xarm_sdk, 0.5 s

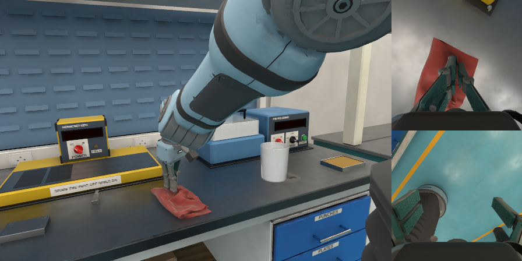R 521 -388 179, 0 0 -100, 0 -100 0, 120. L 450 570 27, 16 16 -98, 94 -32 10, 2. Camera -171 233 339, 90 37 -21, 37 -93 -4
right.set_servo_cartesian([521.3, -387.7, 179.3, -180.0, 0.1, 0.0])
right.set_gripper_position(850)
left.set_servo_cartesian([449.9, 570.3, 27.3, 174.3, -11.5, 72.3])
left.set_gripper_position(16)

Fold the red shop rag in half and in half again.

right.set_servo_cartesian([520.8, -387.4, 179.8, -180.0, 0.0, 0.0])
left.set_servo_cartesian([449.6, 570.8, 25.2, 174.1, -11.5, 72.4])
